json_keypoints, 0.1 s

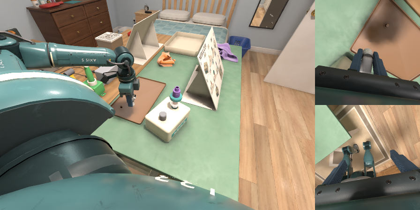R 303 -179 317, 0 0 -100, 0 -100 0, 110. L 334 457 95, 0 0 -100, 75 66 0, 26. Base. Head 44 45. Camera 88 56 534, 51 49 -71, 69 -72 0
{"right": {"points": [303.4, -179.4, 437.0, 303.3, -114.4, 317.0, 303.3, -244.4, 317.0]}, "left": {"points": [334.2, 457.0, 215.3, 350.9, 472.6, 95.3, 316.6, 442.1, 95.3]}, "base": [0.0, 0.0, 0.000], "head": [0.765, 0.792]}

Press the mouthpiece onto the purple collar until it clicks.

{"right": {"points": [303.4, -179.3, 437.0, 303.4, -114.3, 317.0, 303.4, -244.3, 317.0]}, "left": {"points": [338.5, 454.1, 268.3, 345.5, 459.5, 148.2, 329.0, 448.2, 148.4]}, "base": [-0.1, 0.2, 0.000]}
